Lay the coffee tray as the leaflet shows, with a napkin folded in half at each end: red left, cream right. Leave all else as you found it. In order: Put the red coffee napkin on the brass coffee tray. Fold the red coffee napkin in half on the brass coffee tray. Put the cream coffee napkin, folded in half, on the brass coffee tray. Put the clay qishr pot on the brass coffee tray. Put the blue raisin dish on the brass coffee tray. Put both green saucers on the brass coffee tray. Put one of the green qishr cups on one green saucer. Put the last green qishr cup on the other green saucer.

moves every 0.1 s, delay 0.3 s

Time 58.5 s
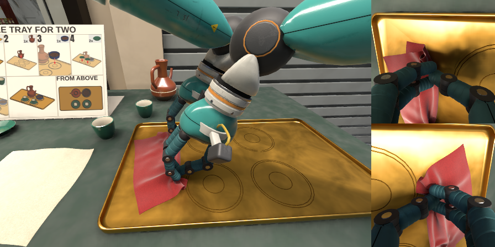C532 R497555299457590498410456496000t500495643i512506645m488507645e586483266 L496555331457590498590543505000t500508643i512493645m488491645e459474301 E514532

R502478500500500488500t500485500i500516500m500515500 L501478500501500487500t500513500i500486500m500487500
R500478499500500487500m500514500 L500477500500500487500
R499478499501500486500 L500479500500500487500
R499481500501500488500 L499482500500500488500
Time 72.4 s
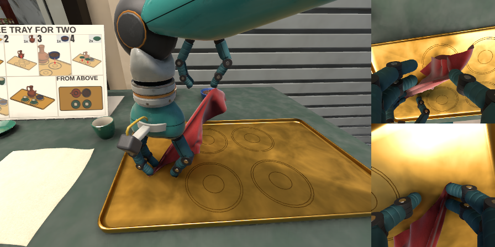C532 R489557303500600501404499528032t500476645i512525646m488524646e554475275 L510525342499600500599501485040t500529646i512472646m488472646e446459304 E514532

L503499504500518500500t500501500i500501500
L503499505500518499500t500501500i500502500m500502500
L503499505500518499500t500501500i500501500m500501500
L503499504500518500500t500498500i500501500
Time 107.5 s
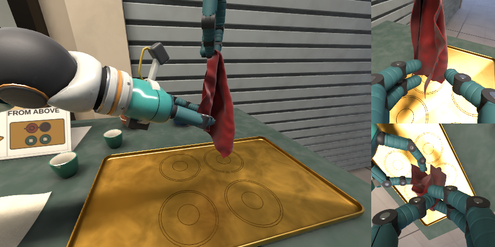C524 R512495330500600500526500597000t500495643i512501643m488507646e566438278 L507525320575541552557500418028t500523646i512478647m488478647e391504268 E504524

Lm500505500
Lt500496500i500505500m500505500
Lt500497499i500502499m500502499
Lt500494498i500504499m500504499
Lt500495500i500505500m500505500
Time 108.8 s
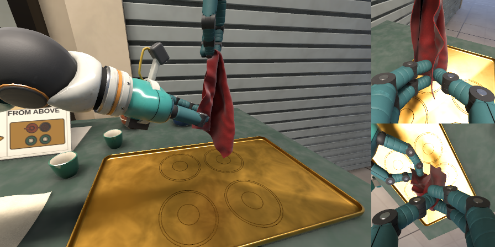C524 R512495330500600500526500597000t500495643i512501643m488507646e566438278 L507525320575541552557500418000t500508645i512491647m488492647e391504268 E504524

Lt500495498i500505498m500505498
Lt500490496i500508497m500509496
Lt500487494i500510495m500511495
Li500511495m500512495
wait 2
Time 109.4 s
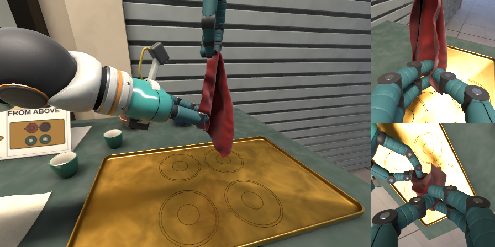C524 R512495330500600500526500597000t500495643i512501643m488507646e566438278 L507525320575541552557500418000t500506647i512494648m488495648e391504268 E504524

Lm500511495
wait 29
R500500501 L499499499499499500500
R499501501 L498498497499497501500
R499502501500499500500 L498498495497495503500
R499503500500498500500 L498497493495494504500
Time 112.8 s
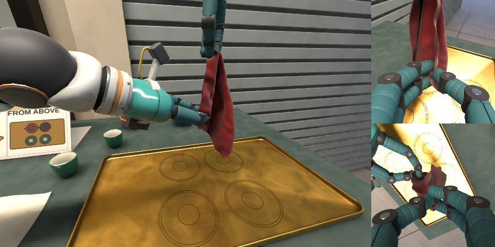C524 R512495330500600500526500597000t500495643i512501643m488507646e566438278 L507525320575541552557500418000t500506647i512494648m488495648e391504268 E504524

R498505500500498500500 L497495491495492505500
R498506501500498500500 L496495490494491506500
R498506501500498500500 L495495489493491506500
R498505501500498500500 L495495489493491506500
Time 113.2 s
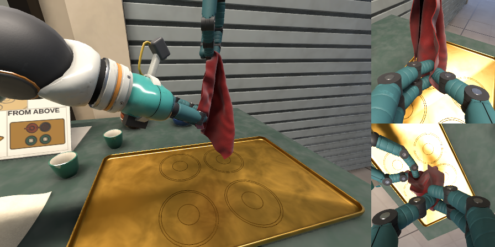C524 R511496331500600500524500597000t500495643i512501643m488507646e566439279 L506524318570546555563499422000t500506647i512494648m488495648e393504268 E504524

R498505500500498500500 L495495490494491506500
R498504500500498500500 L496494490494491506500
R497505500499498500500 L496495489493490506500
R498505500500498500500 L496495489493490505500
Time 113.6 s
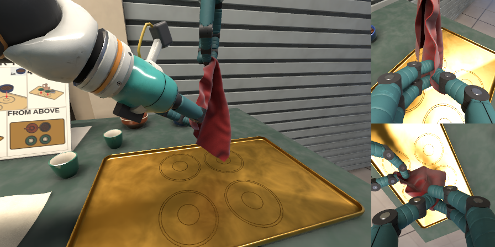C524 R510499331500600500521500598000t500495643i512501643m488507646e565440279 L503523313557557559573498432000t500506647i512494648m488495648e397503272 E504524

R498505500500497499500 L496495489493491505500
R499505499 L497495489493491506500
R499506497500498500500 L499495488492492506500
R500506495 L502494487492492505500
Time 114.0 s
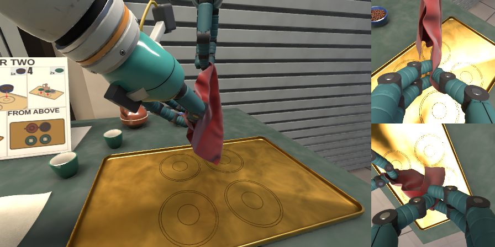C524 R509501331500600500518500598000t500495643i512501643m488507646e564442280 L501520308543567560582498443000t500506647i512494648m488495648e403501277 E504524

R501506492500499500500 L504494486491492504500e522485514
R501506489500499500500 L505494485490492503500e520477515
R500506489500499500500 L505493485490492503500e520476514
R500507490500499500500 L506494485490492503500e520477512
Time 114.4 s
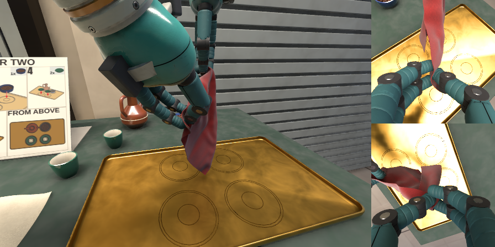C524 R509503330500600500515500599000t500495643i512501643m488507646e565443280 L500518303530577557589499454000t500506647i512494648m488495648e413498282 E504524

R500507490 L506493485490493503500e519477510
R500507490499499500500 L505493485490493503500e517477508
R500507489 L505494484490492503500e516478507
R500507489500499500500 L505494485490492503500e516478506
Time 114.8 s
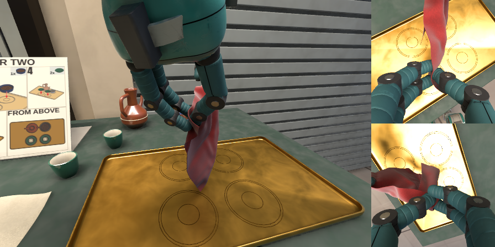C524 R509506325501600500514500599000t500495643i512501643m488507646e568443280 L502516296520586547594497466000t500506647i512494648m488495648e422488288 E504524

R501507490 L505494485490493503500e514478505
R501507490500499501500 L505494485490493503500e513478504
R500506491 L505494487491493503500e511478502
R500505492500499500500 L504495489493494502500e508480501
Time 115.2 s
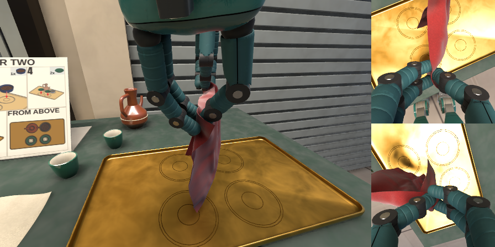C524 R509509320501600500512500599000t500495643i512501643m488507646e571443279 L504513289511593536597497478000t500506647i512494648m488495648e429478292 E504524

R500503494 L502497492495496501500e504484500
R500503497 L501499495496498501500e502489500
R500501499500499500500
hold
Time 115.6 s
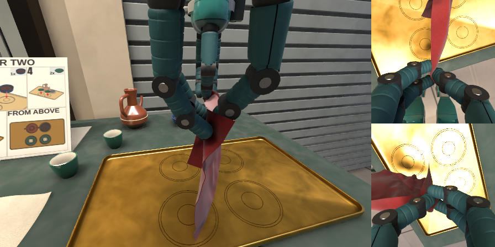C524 R509512316500600500511500599000t500495643i512501643m488507646e573443279 L506511283504597524599499488000t500506647i512494648m488495648e434468293 E504524

R500500501500500500500
R500499501
hold
B502501507
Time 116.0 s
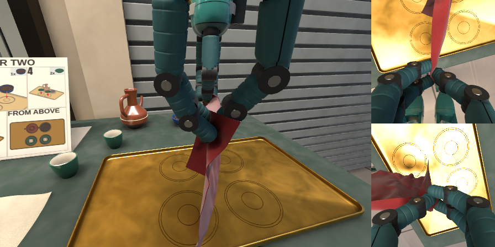C524 R509513315500600500510500600000t500495643i512501643m488507646e573444279 L506510281502598521599500490000t500506647i512494648m488495648e435466293 E504524

B505504522
B508508539
B511511553
B513513561
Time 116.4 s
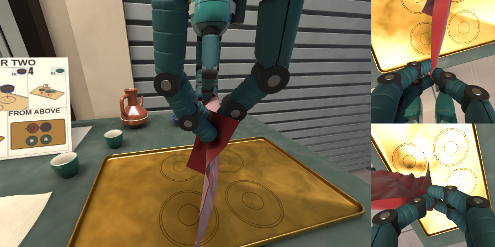C524 R509513315500600500510500599000t500495643i512501643m488507646e573444279 L506510281502598521599500490000t500506647i512494648m488495648e435466293 E504524

B514514563
B513513559
B510510550
B507507536
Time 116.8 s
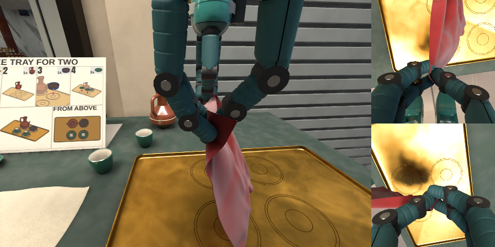C524 R509513315500600500510500599000t500495643i512501643m488507646e573444279 L506510281502598521599500490000t500506647i512494648m488496648e435466293 E504524

B504504518
hold
hold
hold
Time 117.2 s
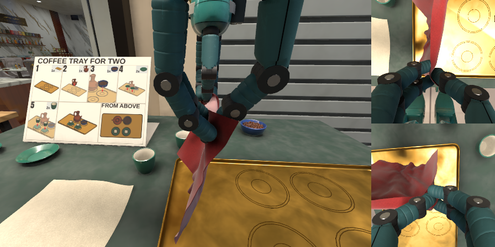C524 R509513315500600500510500599000t500495643i512501643m488507646e574443279 L506510281503598521599499490000t500506647i512494648m488496648e435466292 E504524

hold
hold
E498502
E492511
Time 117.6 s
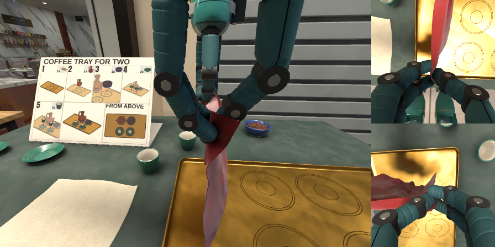C524 R509513315500600500510500599000t500495643i512501643m488507646e573443279 L506510281502598521599500490000t500506647i512494648m488496648e435466293 E504524

E485523
E482526
hold
hold
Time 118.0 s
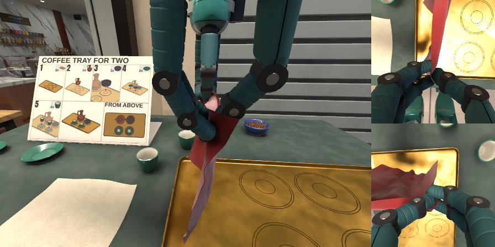C525 R508512315500600500509500600000t500495643i512501643m488507646e573443280 L505510281502598521600500491000t500506647i512494648m488496648e434465292 E504525

hold
hold
hold
hold
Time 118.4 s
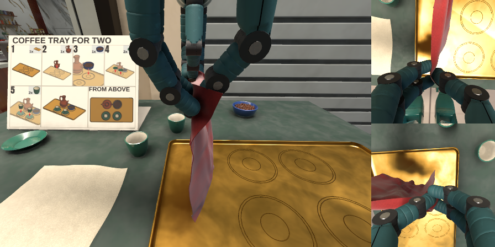C530 R503510316500600500503500600000t500495643i512501643m488507646e569441285 L502508282501598521600500497000t500506647i512494648m488496648e430463289 E500530

hold
hold
hold
hold
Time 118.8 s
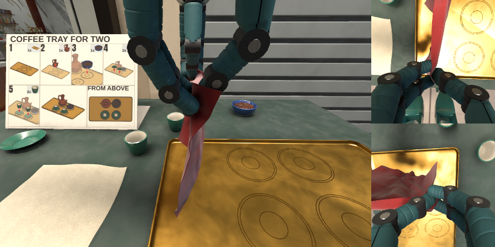C530 R503510316500600500503500600000t500495643i512501643m488507646e569441285 L502508282501598521600500497000t500506647i512494648m488496648e430463288 E500530

hold
hold
hold
hold
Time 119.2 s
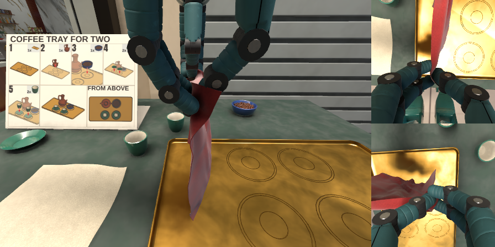C530 R503510316500600500503500600000t500495643i512501643m488507646e569441285 L502508282501598521600500497000t500506647i512494648m488496648e430463288 E500530

hold
hold
hold
hold
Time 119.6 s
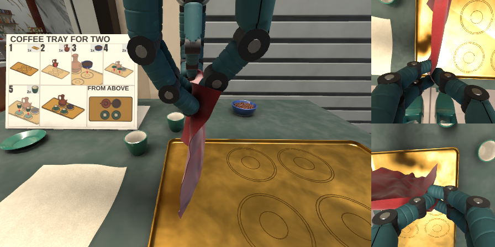C530 R503510316500600500503500600000t500495643i512501643m488507646e569441285 L502508282501598521600500497000t500506647i512494648m488496648e430463288 E500530

hold
hold
hold
hold
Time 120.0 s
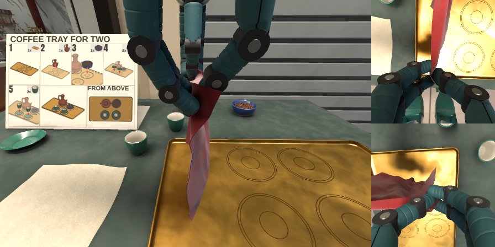C530 R503510316500600500503500600000t500495643i512501643m488507646e569441285 L502508282501598521600500497000t500506647i512494648m488496648e430463288 E500530

hold
hold
hold
hold
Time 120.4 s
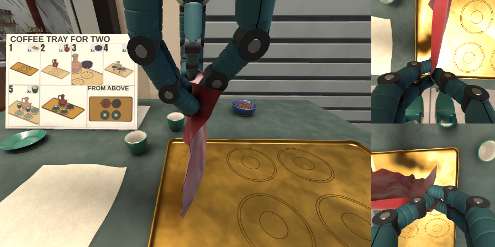C530 R503510316500600500503500600000t500495643i512501643m488507646e569441285 L502508282501598521600500497000t500506647i512494648m488496648e430463288 E500530

hold
hold
hold
hold
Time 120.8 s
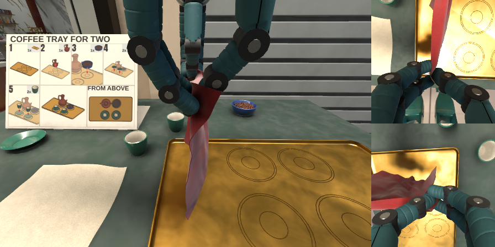C530 R503510316500600500503500600000t500495643i512501643m488507646e569441285 L502508282501598521600500497000t500506647i512494648m488496648e430463288 E500530

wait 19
R498501500 L499501500e498497500
R496503500 L497502500e496493499
R494506500 L494504499e493493499
R492508500 L492505499e490495498
R489511501 L490508500e488500498
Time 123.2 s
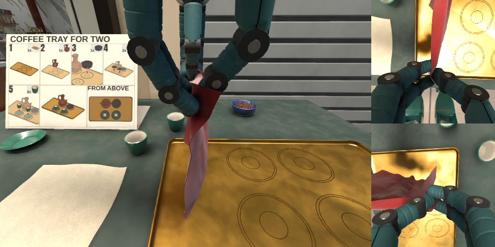C530 R502510316500600500503500600000t500495643i512501643m488507646e569441285 L502508282501598521600500497000t500506647i512494648m488496648e430463288 E500530

R488511501 L489508500
R488514500 L488509499
R489514500 L490509499
R493514500 L493509500
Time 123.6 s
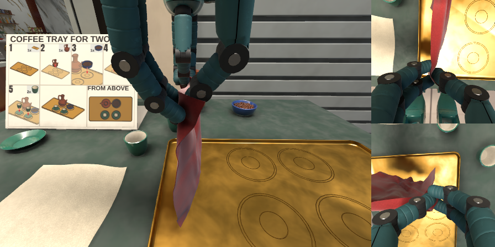C530 R499514317500600500503500600000t500495643i512501643m488507646e566443286 L498511282501598521600500497000t500506647i512494648m488496648e426461288 E500530

R497512500 L497509501
R502511501 L502509500
R507511501 L507510499
R510510500 L510510500
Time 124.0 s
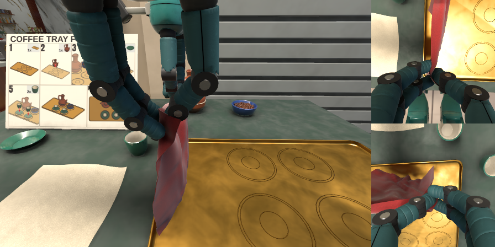C530 R494520316500600500503500600000t500495643i512501643m488507646e561447287 L494515282501598521600500497000t500506647i512494648m488496648e421464287 E500530

R511509500 L511509500
R511508500 L510510499
R510509500 L510510499
R510509500 L511509499
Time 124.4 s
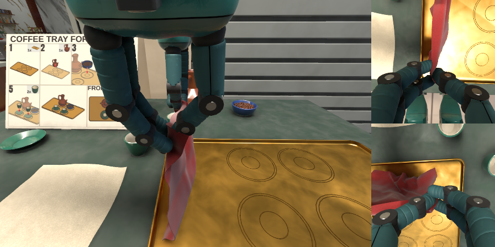C530 R497525316500600500503500600000t500495643i512501643m488507646e563449287 L496519283501598521600500497000t500506647i512494648m488496648e423466287 E500530

R511509500 L510508499
R511509500 L510508499
R511509500e507500499 L511508499
R511509501 L511508499
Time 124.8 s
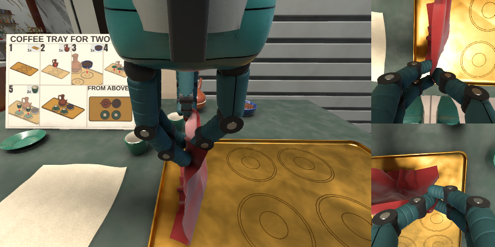C530 R501529316500600500503500600000t500495643i512501643m488507646e567451287 L501523282501598521600500497000t500506647i512494648m488496648e428469288 E500530

R511507501 L511507499
R511509500 L511507499
R510508500 L511507500
R509507500 L510506500
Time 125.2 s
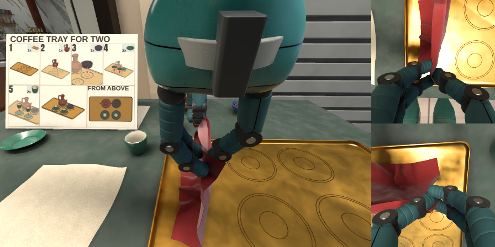C530 R506532316500600500503500600000t500495643i512501643m488507646e571452287 L506527282501598521600500497000t500506647i512494648m488496648e433471288 E500530

R508505501 L508505500
R506504501 L506504499499500500500
R504503501 L503502500
L501501500500500500500
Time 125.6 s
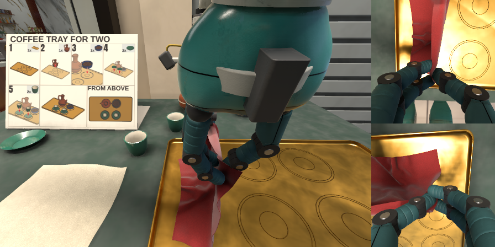C530 R511536316500600500503500600000t500495643i512501643m488507646e575454286 L511530282501598521600500497000t500506647i512494648m488496648e438473289 E500530

hold
R500500500
hold
hold
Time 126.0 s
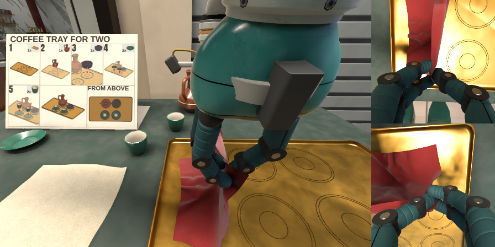C530 R512537316500600500503500600000t500495643i512501643m488507646e576454286 L512531282500598520600500497000t500506647i512494648m488496648e439474289 E500530

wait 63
R501501500 L501501499
R502503500 L502503498
R504506500 L503506497
R506508500 L504507497
R507509500 L505509497
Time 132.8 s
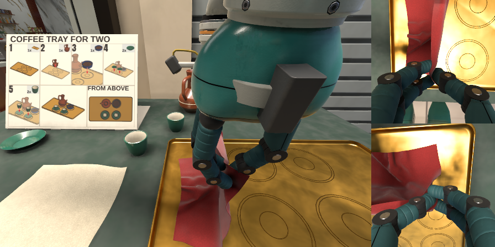C530 R513537316500600500503500600000t500495643i512501643m488507646e576454286 L513532282501598521600500497000t500506647i512494648m488496648e440474289 E500530

R507510500 L505510496
R505510500m500491496 L503510496500500498500
R502509500 L501510498500500497500
R499509500 L498511500500500496500
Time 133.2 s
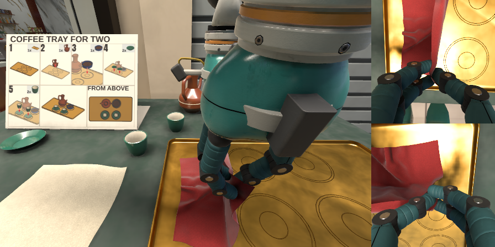C530 R515541316500600500503500600000t500495643i512501643m488506646e578456286 L514535281501598520600500497000t500506647i512494648m488496648e442476288 E500530

R497510499 L496511500500500495500
R497509499 L495511500500500495500
R496509500 L495511500500500495500
R496509500 L495511499500500494500
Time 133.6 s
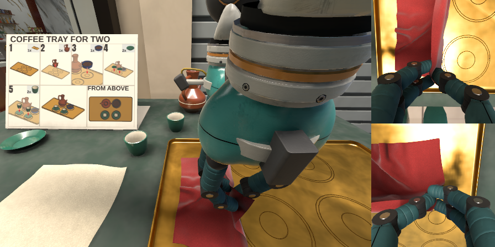C530 R516545316500600500503500600000t500495643i512501643m488506646e579458286 L515540280505598520600495497000t500506647i512494648m488496648e440480288 E500530

R496508500 L494510499500500494500
R495507500501500500500 L493510500500500494500
R495507500 L492510499500500494500
R494507500 L491510499500500494500
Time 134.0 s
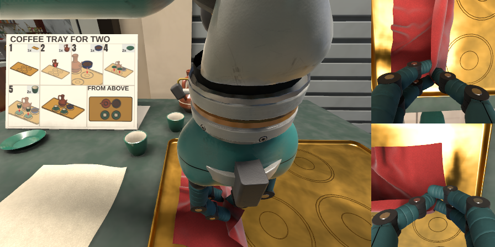C530 R514549315500600500503500600000t500495643i512501643m488506646e577461287 L513545280513597520599487497000t500506647i512494648m488496648e433484287 E500530

R494506499 L491509499500500494500
R493505500e492501502 L491508499500500494500
R493505500e491501502 L491508499500500494500
R492505500 L490509500499500494500
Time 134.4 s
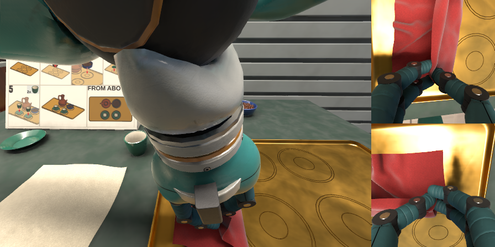C530 R511552315500600500503500600000t500495643i512501643m488506646e574463287 L509549280522595520597478497000t500506647i512494648m488496648e424488284 E500530

R492505500 L490508500500500494500
R493505500 L491507499500500495500
R494505500 L492507499500500495500
R495503500 L494505499
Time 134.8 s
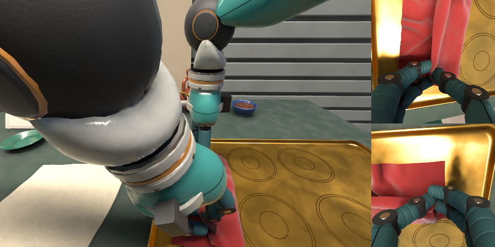C530 R508554315500600500503499600000t500495643i512501643m488506646e571464288 L505553280531593520595469498000t500506647i512494648m488496648e415492280 E500530

R497502500 L496503499500500498500
hold
hold
hold
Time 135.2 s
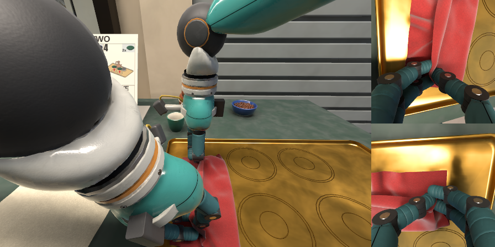C530 R506556315500600500503500600000t500495643i512501643m488506646e568466288 L502555279536591520593463497000t500506647i512494648m488496648e408494276 E500530

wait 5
R499499500500500501500
R499497500500500502500
R498495500500499504500
R497494500500499506500 L500499501
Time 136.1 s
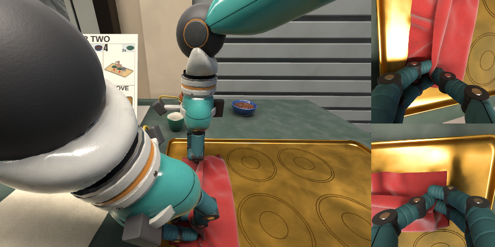C530 R506556315500600501503499600000t500495643i512501643m488506646e568466288 L502555279537591520593463498000t500506647i512494648m488496648e407495276 E500530

R497494500499500507500 L499499501
R496495501499500508500 L499500501499500500500
R495496502500500508500
R493498502500500507500
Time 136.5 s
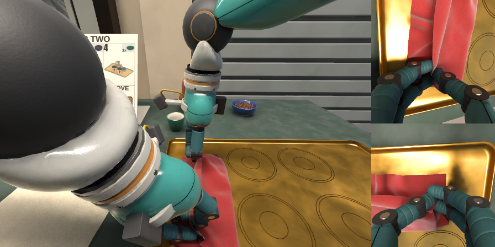C530 R504554315493600501502500600000t500495643i512501643m488506646e571466288 L502555280537591520593463498000t500506647i512494648m488496648e407495276 E500530

R493499501500500507500 L499500500
R493500501500500506500
R495500501501500504500
R497500501500500503500
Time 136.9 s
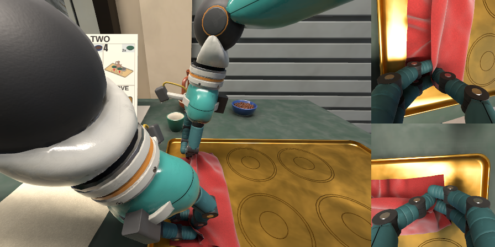C530 R501552316482598500502500600000t500495643i512501643m488506646e575467287 L502555280537591519593463498000t500506647i512494648m488496648e406494276 E500530

R498500501500500502500
hold
hold
hold
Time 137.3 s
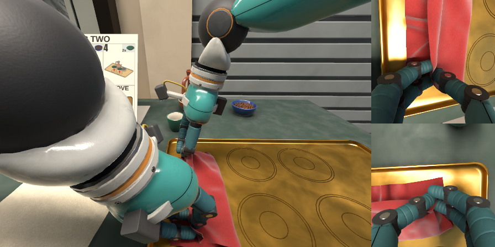C530 R499552316476597500503501600000t500495643i512501643m488506646e577469287 L502555280537591519593463498000t500506647i512494648m488496648e406494276 E500530

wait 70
R500501500500500499500
R499502500500500498500 L499501500
R499503500500500497500 L498502500501500501500
R499505500500500496500 L497503500
R499506501500500495500 L497503500500500501500
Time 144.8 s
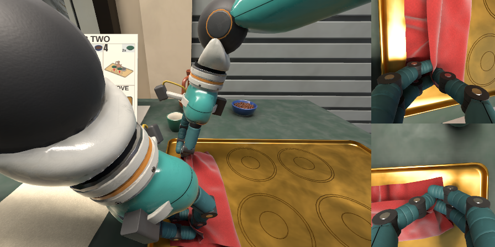C530 R499553316477597500503500600000t500495643i512501643m488506646e577469287 L502555280537591519593463498000t500506647i512494648m488495648e406494276 E500530

R499507501500500494500 L496502500500500502500
R499507501500500495500 L497502500
R499506501500500495500e487498502 L498503500
R499504500500500496500 L498502500500500501500
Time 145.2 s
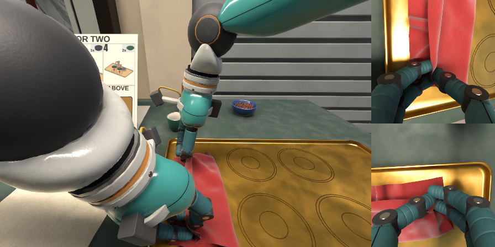C530 R499555316483599500503500600000t500495643i512501643m488506646e573469287 L500557280535591520593464498000t500506647i512494648m488495648e406494276 E500530

R499503500 L498502500
R500502501500500499500
hold
hold
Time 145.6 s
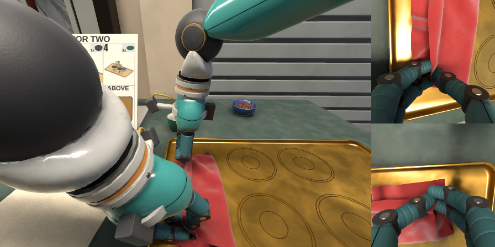C530 R499557316489599500503500600000t500495643i512501643m488506646e568469288 L500557280534592520594465497000t500506647i512494648m488496648e406494276 E500530

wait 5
Rt500504498i500501500m500495497 L500500499t500491495i500508496m500507496
R500500500t500493501i500510503m500505500 L500499500500500501500t500502497i500498498m500496498
R500499500t500492502i500510503m500506500 L501498500500500502500t500501499i500500499m500499499
R500498500t500483502i500518503m500516501 L502496500501500504500t500510499i500491499m500490499
R500496500t500492502i500507501m500507501 L502495500501500504500t500506500i500495500m500494500
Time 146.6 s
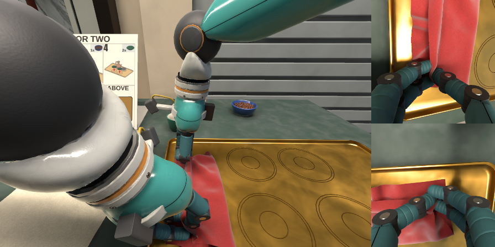C530 R499557316490599500503500600000t500495643i512502643m488506646e567469288 L499557280534592520594466498000t500506647i512494648m488496648e406494276 E500530

R500494500t500489501i500512501m500511501 L501494500500500504500t500512500i500489500m500488500
R500493500t500490500i500511500m500510500 L500493500500500505500t500513500i500487500m500486500
Lt500511500
Lm500493500
